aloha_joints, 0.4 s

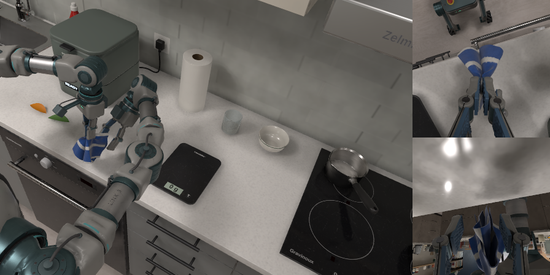R joints 87 -2 -84 39 121 -110 -113, 498 37 71, -65 23 -73, -34 -94 1, 50. L joints 102 22 -85 96 106 -102 57, 440 49 149, -13 5 -99, 34 94 0, 4. Torso joints 350. Base. Camera -93 -518 931, 66 24 -71, 46 -88 14
[1.776, 0.385, -1.483, 1.682, 1.850, -1.777, 0.989, 0.04, 1.527, -0.027, -1.472, 0.675, 2.111, -1.921, -1.975, 0.52, 0.350, 0.000, 0.000, 0.000]

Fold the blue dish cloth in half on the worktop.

[1.776, 0.385, -1.483, 1.682, 1.850, -1.777, 0.989, 0.07, 1.527, -0.027, -1.471, 0.674, 2.112, -1.924, -1.973, 0.11, 0.350, 0.000, 0.000, 0.000]
